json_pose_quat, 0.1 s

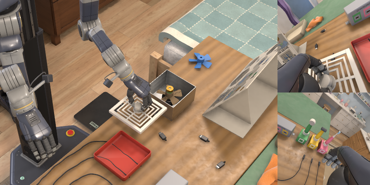R 386 -356 303, 0 0 -100, 96 -29 0, 62, tips 14 8 125, 21 85 125, 4 86 125, -12 86 122, -28 88 109. L 430 92 104, 0 0 -100, -98 -20 0, 23, tips 15 -27 124, 24 -65 125, 5 -65 125, -10 -42 56, -22 -42 51. Base. Camera 1098 -906 1465, -38 57 -73, 82 58 2
{"right": {"position": [0.386, -0.356, 0.303], "rotation": [0.000, -0.804, -0.595, -0.002], "gripper": 0.062, "thumb": [0.014, 0.008, 0.125], "index": [0.021, 0.085, 0.125], "middle": [0.004, 0.086, 0.125], "ring": [-0.012, 0.086, 0.122], "little": [-0.028, 0.088, 0.109]}, "left": {"position": [0.430, 0.092, 0.104], "rotation": [0.000, -0.775, 0.632, -0.001], "gripper": 0.023, "thumb": [0.015, -0.027, 0.124], "index": [0.024, -0.065, 0.125], "middle": [0.005, -0.065, 0.125], "ring": [-0.010, -0.042, 0.056], "little": [-0.022, -0.042, 0.051]}, "base": [0.000, 0.000, 0.000]}

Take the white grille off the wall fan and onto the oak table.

{"right": {"thumb": [0.015, 0.008, 0.125], "index": [0.021, 0.086, 0.125]}, "left": {"position": [0.429, 0.092, 0.070], "rotation": [-0.001, -0.774, 0.633, -0.002], "gripper": 0.008, "thumb": [0.018, -0.056, 0.113], "index": [0.022, -0.049, 0.120], "middle": [0.005, -0.051, 0.119], "ring": [-0.011, -0.042, 0.057], "little": [-0.022, -0.042, 0.050]}}
